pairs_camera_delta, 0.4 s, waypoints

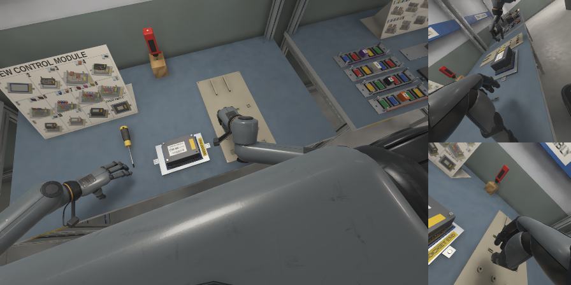R 43 -67 764, 1 30 95, -32 -90 29, 16, tips 17 31 124, 25 63 124, 6 63 124, -13 40 67. L -374 156 715, 9 30 95, -65 74 -17, 96, tips 17 16 120, 29 -109 121, 6 -110 123, -18 -110 119. Base. Head -20 66. Camera 1638, 0 -40 -91

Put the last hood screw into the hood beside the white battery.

R: position x=+153 y=-16 z=+47 rotation rx=+0.0 ry=+0.1 rz=+0.1 grip=+1 thumb thumb_x=+0 thumb_y=+0 thumb_z=+0 index index_x=+0 index_y=+0 index_z=+0 middle middle_x=+0 middle_y=+0 middle_z=+1 ring ring_x=+0 ring_y=+0 ring_z=-1 | L: position x=+0 y=+0 z=+0 thumb thumb_x=+0 thumb_y=+0 thumb_z=+0 index index_x=+0 index_y=+0 index_z=+0 middle middle_x=+0 middle_y=+0 middle_z=+0 ring ring_x=+0 ring_y=+0 ring_z=+0 | base forward=+0 left=+0 turn_left=+0.0 | head pan=+0.1 tilt=+0.0
